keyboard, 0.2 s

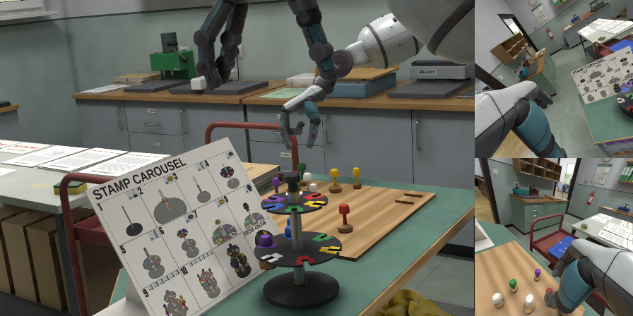R 134 438 1819, -6 94 -34, -98 0 18, 20, tips 22 29 153, 23 86 155, 9 54 93. L 32 101 817, 0 100 0, 93 0 -37, 119, tips 21 14 152, 30 -130 154, 6 -130 154. Base. Camera 590, -2 25 97, 100 10 0

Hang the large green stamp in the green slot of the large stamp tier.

R> d7 f6 w53 e2
